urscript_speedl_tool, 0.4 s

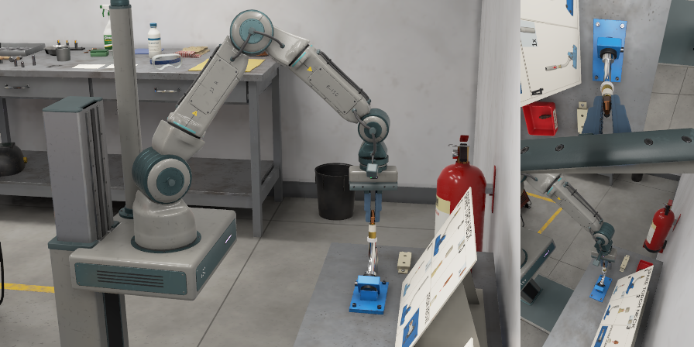R 248 724 1846, 0 100 0, -100 0 7, 11. Base. Camera 918, -1 31 95, 100 3 0

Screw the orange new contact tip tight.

speedl(in_tool([-0.001, 0.000, 0.000, 0.00, 0.00, 1.93]), a=5)
rq_move(195)
set_base([0.000, 0.000, 0.000])
